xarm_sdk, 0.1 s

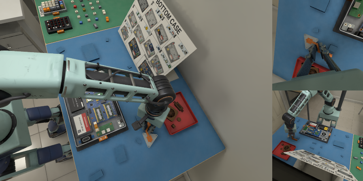R 573 -264 24, -8 -22 -97, -53 84 -15, 16. Camera 451 -280 632, 24 30 -92, 89 -45 8
arm.set_servo_cartesian([573.1, -264.2, 23.6, -171.3, -10.8, -149.5])
arm.set_gripper_position(98)

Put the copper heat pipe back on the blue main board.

arm.set_servo_cartesian([573.2, -264.2, 20.9, -171.3, -10.8, -149.5])
